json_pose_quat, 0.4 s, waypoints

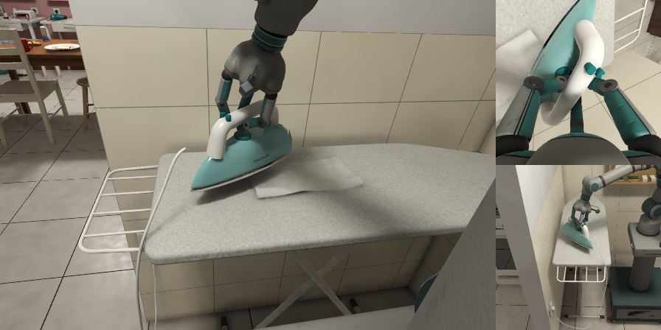R 532 152 1038, 29 25 -92, 71 59 38, 2, tips 0 -19 175, 7 -2 175, -5 -3 176. Camera -62 239 1294, 83 -17 -52, -17 -98 4
{"arm": {"position": [0.532, 0.152, 1.038], "rotation": [0.080, 0.418, 0.887, 0.178], "gripper": 0.002, "thumb": [0.000, -0.019, 0.175], "index": [0.007, -0.002, 0.175], "middle": [-0.005, -0.003, 0.176]}}

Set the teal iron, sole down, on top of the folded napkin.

{"arm": {"position": [0.544, -0.002, 1.043], "rotation": [0.124, 0.621, 0.762, 0.136], "gripper": 0.046, "thumb": [0.000, 0.014, 0.152], "index": [-0.036, -0.021, 0.129], "middle": [0.038, -0.022, 0.127]}}
